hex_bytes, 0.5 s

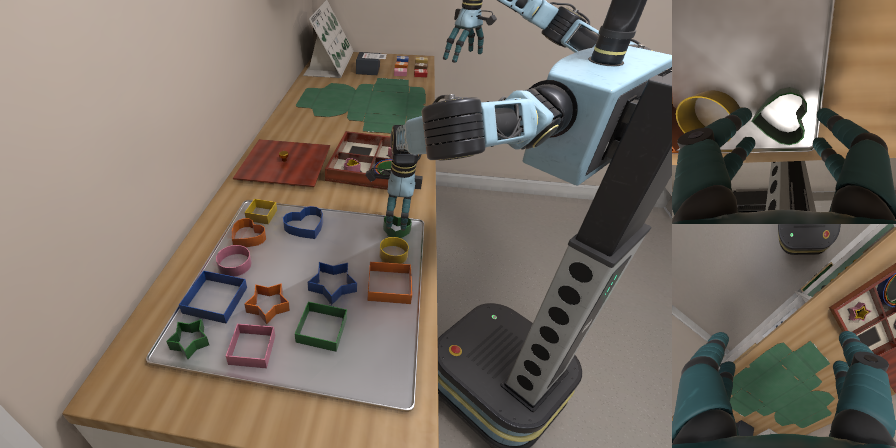R 414 428 1421, 0 100 0, -78 0 -63, 112, tips 19 -66 131, 19 66 131, -19 66 131, -19 -66 131. L 161 679 883, 0 100 0, 22 0 97, 67, tips 19 42 131, 19 -41 131, -19 -41 131, -19 42 131. Base. Camera 1589, 0 63 78, 100 0 0

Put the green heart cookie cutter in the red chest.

8008008008008008000008008008008008008008008008008008008007F87FB90E800800800668800800800800800800800800800800800800800800800
